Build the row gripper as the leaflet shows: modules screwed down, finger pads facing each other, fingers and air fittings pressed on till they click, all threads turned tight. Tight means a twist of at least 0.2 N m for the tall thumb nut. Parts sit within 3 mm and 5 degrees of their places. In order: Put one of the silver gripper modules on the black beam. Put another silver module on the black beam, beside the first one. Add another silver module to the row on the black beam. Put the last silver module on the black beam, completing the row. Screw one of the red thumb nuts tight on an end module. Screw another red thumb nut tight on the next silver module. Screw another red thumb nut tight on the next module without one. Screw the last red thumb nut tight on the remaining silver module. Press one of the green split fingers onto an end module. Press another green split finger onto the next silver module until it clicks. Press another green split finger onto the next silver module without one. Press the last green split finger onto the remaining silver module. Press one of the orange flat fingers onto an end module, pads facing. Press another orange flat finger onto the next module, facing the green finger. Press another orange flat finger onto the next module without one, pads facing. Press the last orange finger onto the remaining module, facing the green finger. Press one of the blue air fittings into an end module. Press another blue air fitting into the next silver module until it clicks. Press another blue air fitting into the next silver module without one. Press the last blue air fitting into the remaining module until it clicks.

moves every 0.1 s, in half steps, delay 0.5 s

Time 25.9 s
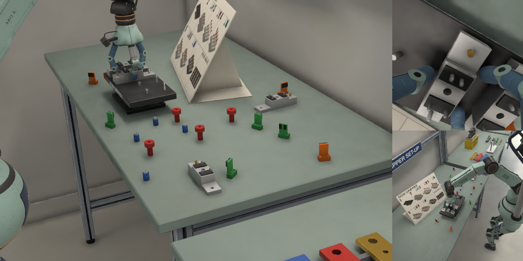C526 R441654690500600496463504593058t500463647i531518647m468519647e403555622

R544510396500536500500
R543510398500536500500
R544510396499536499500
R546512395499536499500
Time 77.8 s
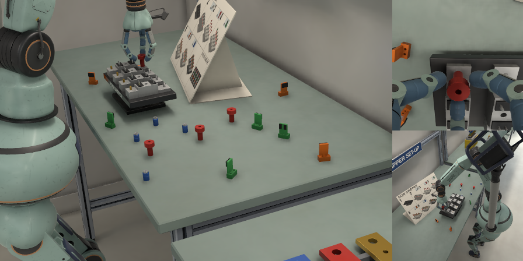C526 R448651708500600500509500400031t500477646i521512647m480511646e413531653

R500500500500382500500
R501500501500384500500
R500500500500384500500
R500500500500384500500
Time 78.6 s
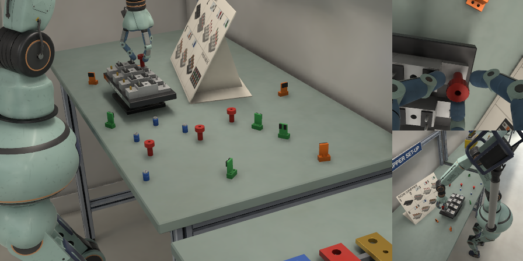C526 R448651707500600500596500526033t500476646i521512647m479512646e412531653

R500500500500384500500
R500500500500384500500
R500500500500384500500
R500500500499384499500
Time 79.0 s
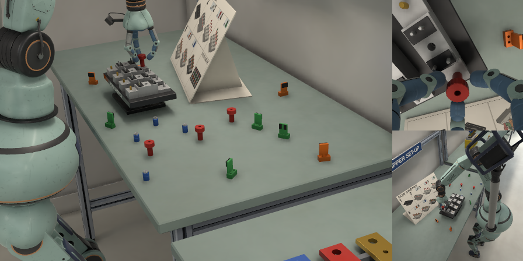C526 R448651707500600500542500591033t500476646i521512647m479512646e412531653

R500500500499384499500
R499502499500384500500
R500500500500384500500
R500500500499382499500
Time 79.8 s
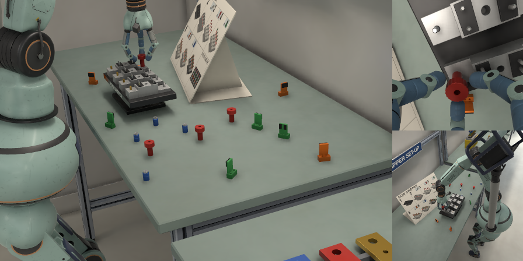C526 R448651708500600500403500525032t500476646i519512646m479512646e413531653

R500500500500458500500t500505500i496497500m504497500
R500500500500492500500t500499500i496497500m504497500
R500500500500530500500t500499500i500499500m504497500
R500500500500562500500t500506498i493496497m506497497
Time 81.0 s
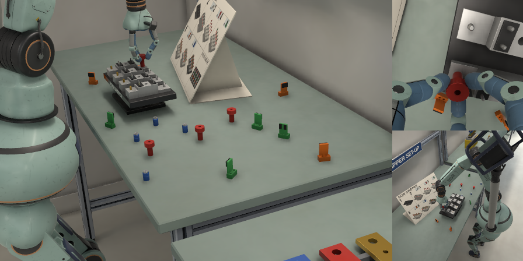C526 R448651707500600500400500509020t500482646i516509647m486510646e413531653

R500500500501618501500
R500500500501618501500
R499500499500618500500
R497500500500616500500
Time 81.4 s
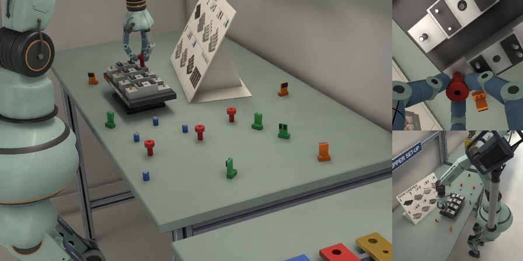C526 R448651708500600500443500582020t500482646i516509646m485509646e413531653

R499500501500614500500
R500500500500616500500
R500500500500616500500
R500500500500618500500
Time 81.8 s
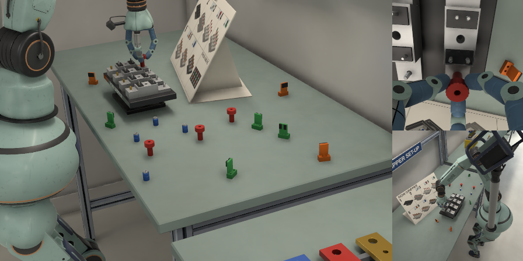C526 R448651707500600500527500596020t500482646i516509646m485510646e413531653

R499500501500616500500
R499500501501616499500
R500500500501616499500
R500500500500616500500
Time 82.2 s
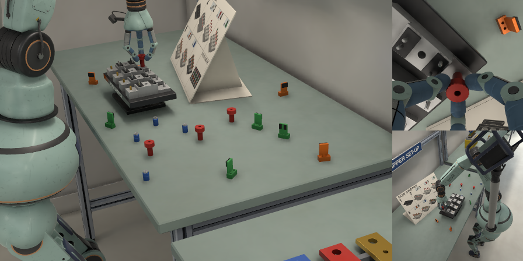C526 R448651707500600500591500542020t500482646i515509646m485509646e413531653

R499500501500618500500
R499500501500616500500
R500500500500616500500
R500500500500612500500t500510495i487493493m513492493
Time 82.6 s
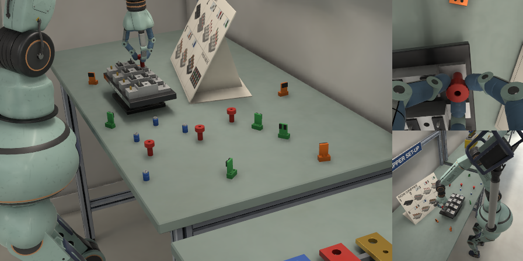C526 R448651707500600500590500457020t500482646i515509646m485510646e413531653

R499500501500598500500t500504499i495498498m505497498
R499500501500576500500t500499500i501501500m499501500
R500500500500544500500t500497500i502501500m497501500
Rt500495500i503502500m495502500
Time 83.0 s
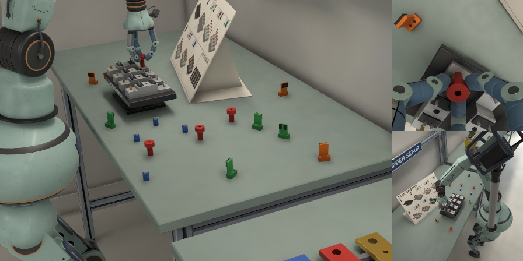C526 R448651707500600500525500403020t500482646i515509646m485510646e413531653

Rt500494500i504503500m494501500
Rt500496500
R500500500500494500500i502501500m494501501
R497500500500468500500m494501501
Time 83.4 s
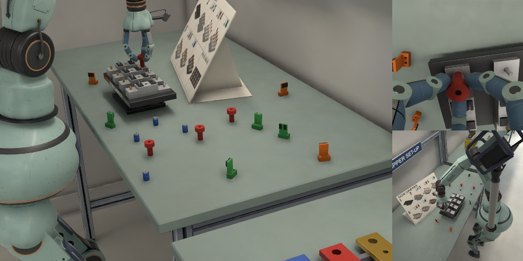C526 R448651708500600500469500405024t500481647i518510647m484511647e413531653

R497500500500438500500m494502501
R499502499500410500500
R500502500501392499500m498501501
R500502500500384500500m500503501
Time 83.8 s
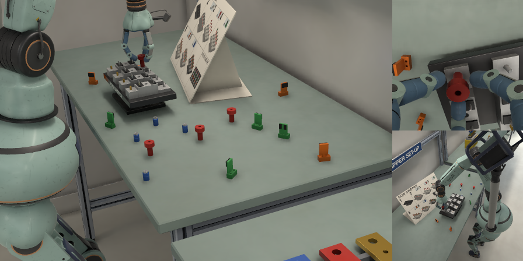C526 R448651708500600500470500405032t500475647i521513647m481511646e413531653

R502502496500380500500m501507502
R501502499500380500500m500504501
R500500500501382499500m501500500
R500500500500380500500
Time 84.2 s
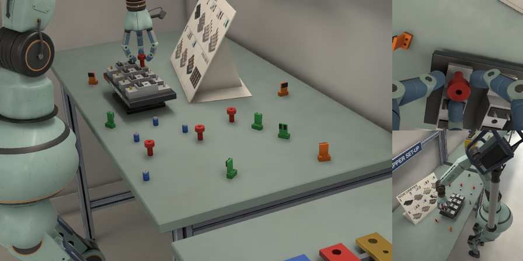C526 R448651708500600500530500405034t500475646i521512647m476507645e412531653

R500498500500380500500
R501500501500382500500
R500500500500382500500
R500500500500380500500
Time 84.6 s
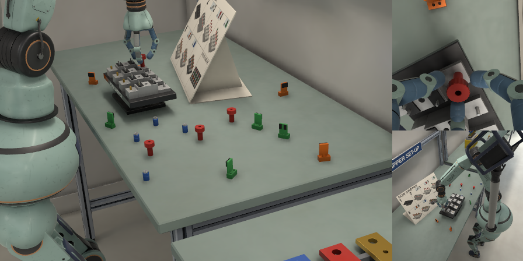C526 R448651707500600500593500464034t500475646i521512647m478513647e413531653

R500500500500382500500
R500502500500382500500
R500500500500382500500
R500500500499380499500
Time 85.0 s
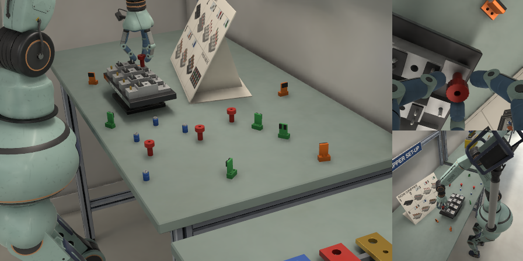C526 R448651708500600500586500551033t500476646i521512647m478512647e413531653

R500500500499382499500
R500500500500382500500
R500500500500380500500
R500500500500382500500
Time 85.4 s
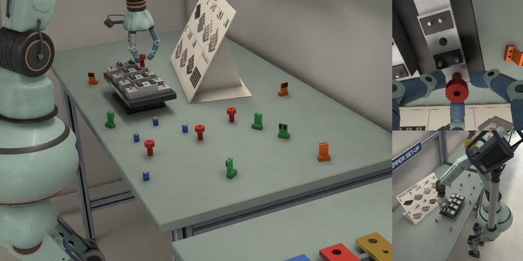C526 R448651708499600500515500599034t500476646i521512647m478512647e413531653

R499502499500386500500t500505500i499495501m505497500
R499502499500400500500
R499502499499420499500i497496500m505497500
R500502500499456499500t500505500i501500500m505497500
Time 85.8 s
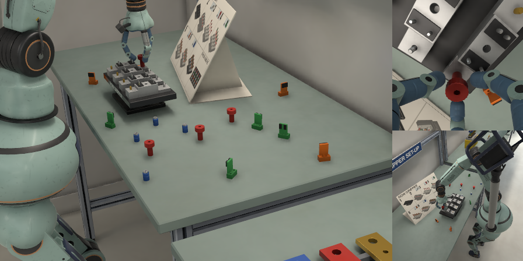C526 R448651708500600500432500573032t500476646i518514646m478512647e413531653

R500502500500492500500t500499500m505497500
R500502500500524500500t500504498i495497497m506497497
R500502500500550500500t500512494i484490492m516491491
R500500500500576500500t500520490i475485485m524486484
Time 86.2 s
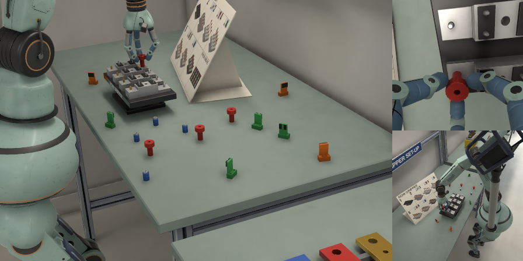C526 R448651707500600500400500508024t500480647i517510647m482510647e413531653

R500500500500598500500t500517492i479489488m519488487
R500500500500606500500i480490489m519487488
R500500500500606500500t500518491i478489487m521486486
R499500499500608500500t500520489i475487484m523484483
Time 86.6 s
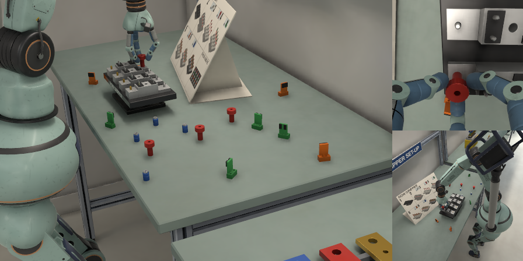C526 R448652708500600499402500521021t500481646i516509646m485509647e413531654

R499500499500608500500t500521489i474486483m525484482
R499500499500608500500t500522488i473485482m526483481
R499498499500606500500m526483480
R499498499500606500500
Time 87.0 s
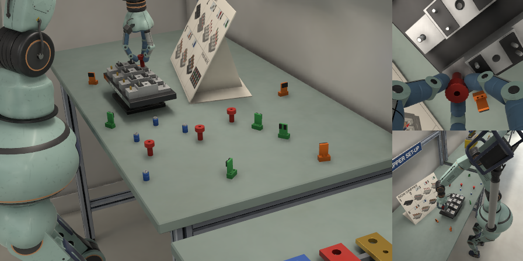C526 R448652708500600499444500583019t500481646i515508646m486509646e413531654

R499498499500608500500
R499498499501608499500
R497498500501608499500
R497498500501606501500
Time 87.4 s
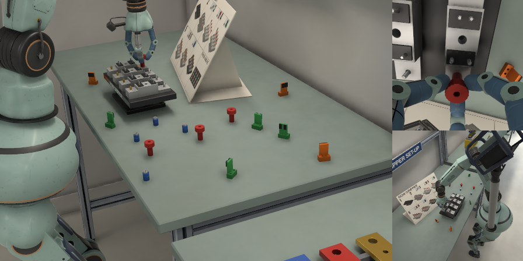C526 R448652708500600500521500598019t500482646i515509646m485508646e413531654

R497498500501604501500
R499498501500588500500
R499498501500570500500
R499498501500560500500
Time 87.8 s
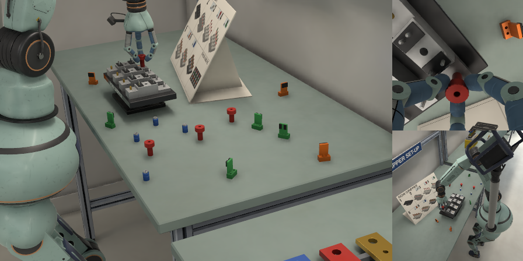C526 R448652707500600500585500553019t500482646i515509646m485509646e413531654

R499498501500558500500
R499498501500558500500
R499498501500556500500m526481480
R499498501501558499500
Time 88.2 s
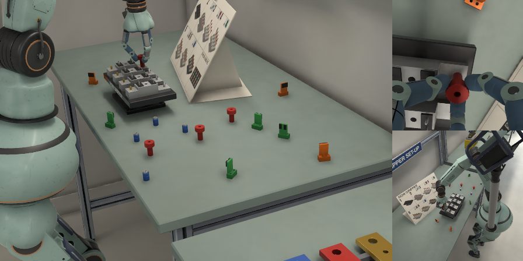C526 R448652707500600500599500489019t500482646i515509646m485509646e413531654

R499498501501558499500
R499498501500558500500
R499498501500558500500i472486481m524480480
R500498503500558500500
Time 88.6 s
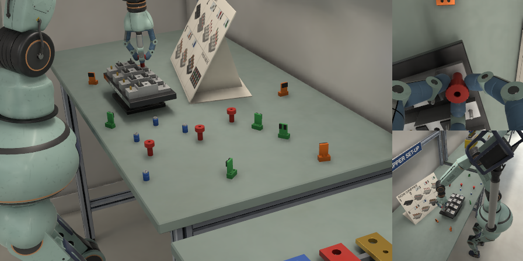C526 R448652707500600500586500448019t500482646i515508646m486509646e413531654

R500498503500558500500
R500498503500558500500i470488480m522478481
R500498503501560499500
R500498503501560499500i469490480m520477481
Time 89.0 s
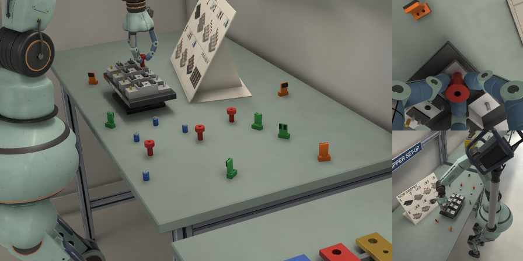C526 R448652707500600500556500417019t500482646i516507646m487510646e413531653

R501498501500558500500
R501498501501560501500i468493481m519473481
R499498501500556500500i469496482m518471480
R497498503500536500500
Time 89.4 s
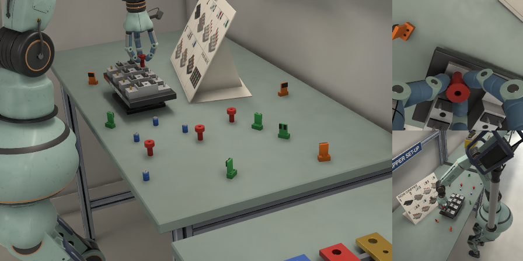C526 R448652707500600500516500401019t500482646i517505646m488511646e413531654

Ri469500483m516468480
Rt501522488i468501483m515466480
hold
Rt501517492i475498488m513472485
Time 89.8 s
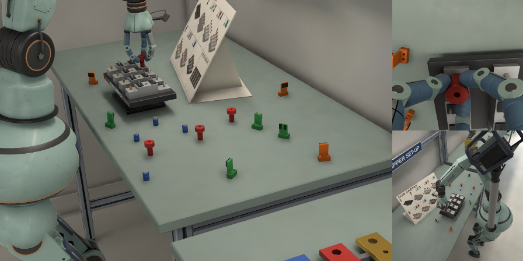C526 R449652707500600500474500403019t500482646i517501645m490514645e413531654

R499498501t500506498i492498497m506493497
Rt500499500i502497500m499501500
Rt500497499i504498499m497502500
Rt500497499i503499499m496501500
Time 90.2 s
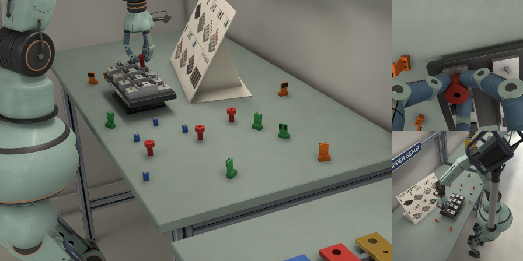C526 R449652707500600500469500405019t500482646i516505645m490514645e413531654

hold
hold
Rt500501500
hold
